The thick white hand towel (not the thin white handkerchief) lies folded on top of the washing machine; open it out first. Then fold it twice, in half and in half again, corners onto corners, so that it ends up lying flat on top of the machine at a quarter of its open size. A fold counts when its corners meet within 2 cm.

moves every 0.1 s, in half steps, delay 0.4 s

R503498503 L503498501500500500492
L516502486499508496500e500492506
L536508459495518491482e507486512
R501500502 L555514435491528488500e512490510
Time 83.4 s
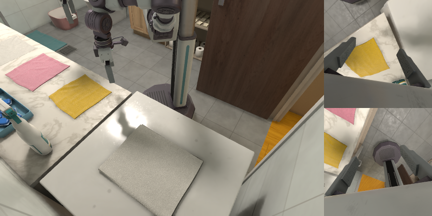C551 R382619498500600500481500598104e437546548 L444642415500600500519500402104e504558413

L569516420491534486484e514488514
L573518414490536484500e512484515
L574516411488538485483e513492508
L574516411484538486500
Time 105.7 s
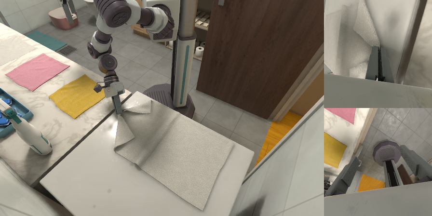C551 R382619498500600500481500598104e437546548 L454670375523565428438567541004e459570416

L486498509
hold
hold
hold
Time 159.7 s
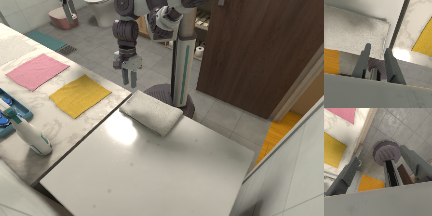C551 R382619498500600500481500598104e437546548 L466644395497597477418511555033e526556420

L499562526498500488513
L496580531497498486500
L495580527497498486500
L498564518499500492500
L502548510
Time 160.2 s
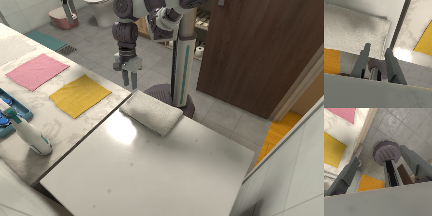C551 R383619499500600500481500598104e437546548 L466649397500597477418513555039e524556419

L504536505500500500500
L506532504500500500490
L504520501
L508512497500500500482
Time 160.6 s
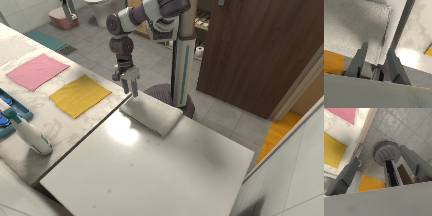C551 R382619498500600500481500598104e437546548 L465665401508597476419521555046e509560412

L509504495
L511504494500500500490
L511504494500500500490
L509504497498500501490
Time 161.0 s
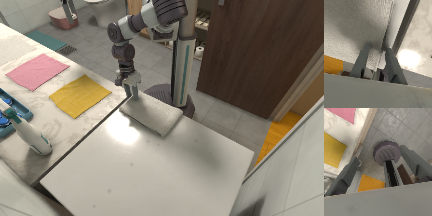C551 R382619498500600500481500598104e437546548 L466671401509597476419521555033e506565408

L509502497498500501493
L508502497500500500494
L508502497
L508502497
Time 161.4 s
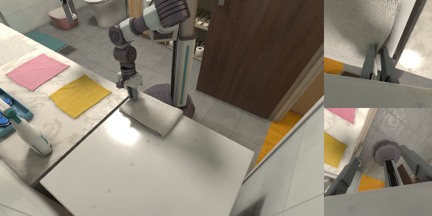C551 R382619498500600500481500598104e437546548 L468672399509597476419521555015e508566407

L506502498
hold
hold
L503500501
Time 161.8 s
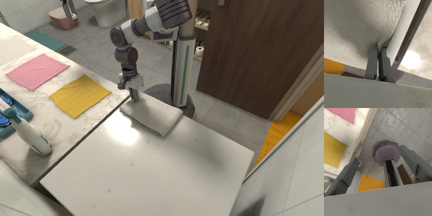C551 R382619498500600500481500598104e437546548 L469673398509597476419521555007e510567406

hold
hold
hold
L503500501
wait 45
L503498501
L507484502496500495500
L509466501492500490500
L511450500488500485500
L511446500488500483500
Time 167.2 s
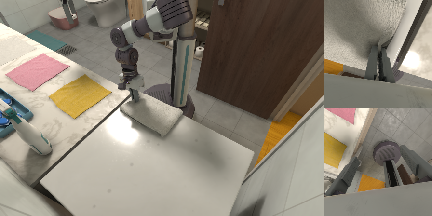C551 R382619498500600500481500598104e437546548 L470673398509597476419521555007e510568406

L507464502
L504486501499500496500
hold
hold
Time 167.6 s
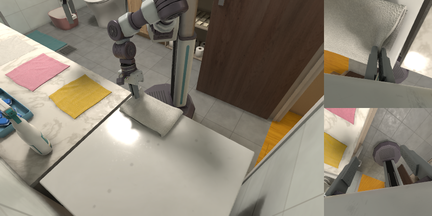C551 R382619498500600500481500598104e437546548 L471665397516594470421531553006e506562410

hold
hold
L499498504
L498500505
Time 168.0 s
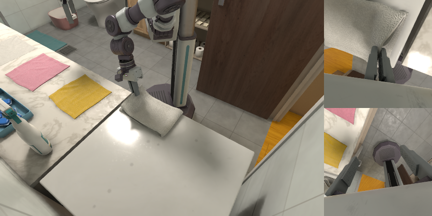C551 R383619498500600500481500598104e437546548 L472663397519593468422534553006e504558413

hold
L501498502
hold
hold
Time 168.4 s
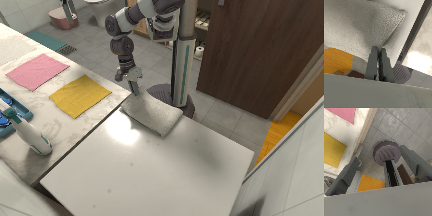C551 R382619498500600500481500598104e437546548 L471663397519593468422534553006e504558413

L508502504491502486500
L514506503480504473500
L512510504476504468500
L510512503478504470500
L507516502482502475500
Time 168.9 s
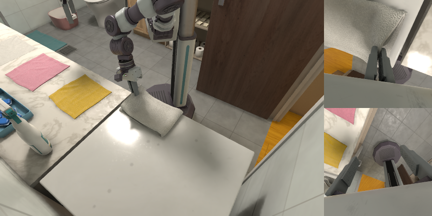C551 R383619498500600500481500598104e437546548 L471663397520592468422535552006e503558413

L504520501484502478500
L503514501e435530509
L501502502497500497500e482514498
hold
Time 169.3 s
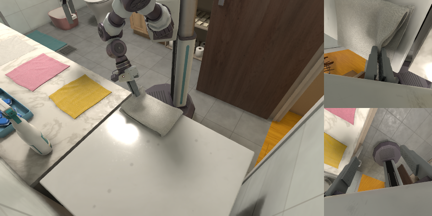C551 R382619498500600500481500598104e437546548 L473665398539579453435560547006e477557418

L503498503
L501498504499500498500
L501498502493498486500
L501496502485498476505e427542516
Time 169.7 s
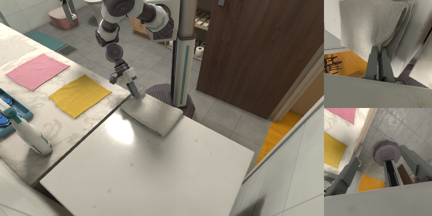C551 R382619498500600500481500598104e437546548 L474668397544573448440567543006e463562420

L501494502486498479500e443546506
L503492503491498488512e471528498
L505488502496500495500e491508499
L504486505499500498509e501498502
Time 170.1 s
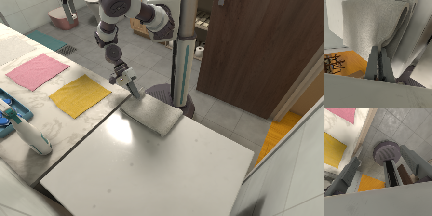C551 R383619498500600500481500598104e437546548 L474668397550568446444572541007e459563421

L488480515501500504500e508486505
L471474525505500509503e519474506
L463462528514500522500e560444506
L463454522523500534503e612428493
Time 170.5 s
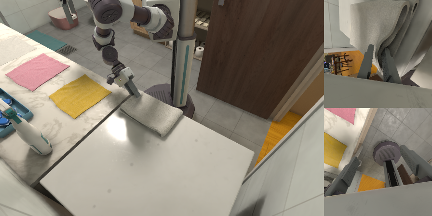C551 R382619498500600500481500598104e437546548 L474666398555561443450579536023e452569422

L476452504526498544500e661444468
L488454490528498549500e689476453
L494456483528500549503e692492467
L499456479528500547500e680502492
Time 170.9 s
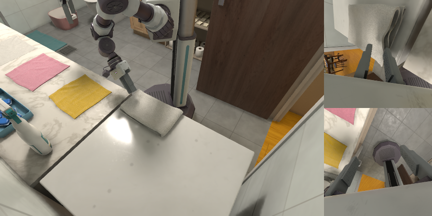C551 R382619498500600500481500598104e437546548 L467660402547571448441569542029e459562423

L507454472525500546500e672512510
L512462474520500537500e636518517
L510478486509500520500e570512511
Le516502503
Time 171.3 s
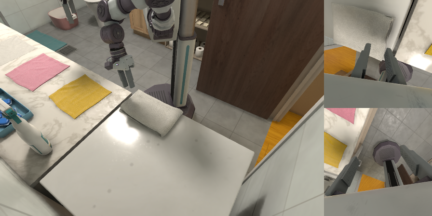C551 R383619498500600500481500598104e437546548 L465650399518592466422535553034e497554416

L498498501498500501500
L499498503
hold
L501486502500500500514
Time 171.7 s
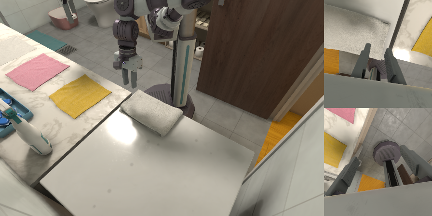C551 R383618498500600500481500598104e437546548 L466645395497597478417510555034e525557419

L489464500499500503500
L476440498498500505533
L468420494498500505500
L466414495498500505534
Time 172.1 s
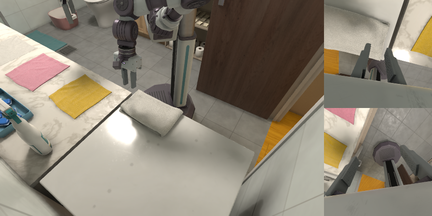C551 R382619498500600500481500598104e437546548 L466644395497597477417511555034e526557419

L469424496498500505500
L478442497498502505500
L491470499
hold
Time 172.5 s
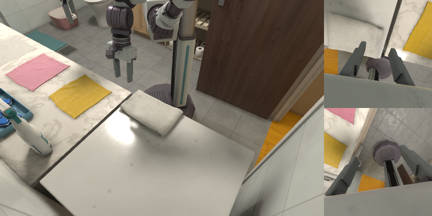C551 R382619498500600500481500598104e437546548 L460631394494597476417509555060e524551424

hold
hold
hold
hold
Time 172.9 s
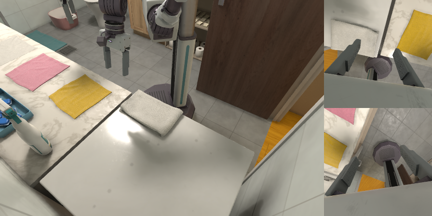C551 R382619498500600500481500598104e437546548 L456621393491596475417507556080e522547429

hold
hold
hold
hold
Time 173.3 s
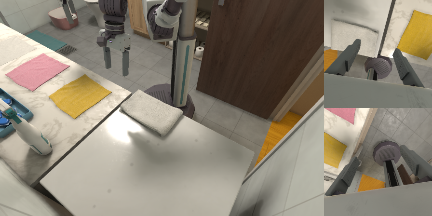C551 R382619498500600500481500598104e437546548 L456621393491596475417507556080e522547429

hold
hold
hold
hold
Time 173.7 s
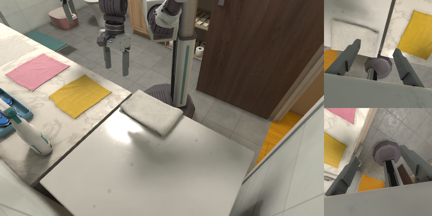C551 R382619498500600500481500598104e437546548 L456621393491596475417507556080e522547429

done
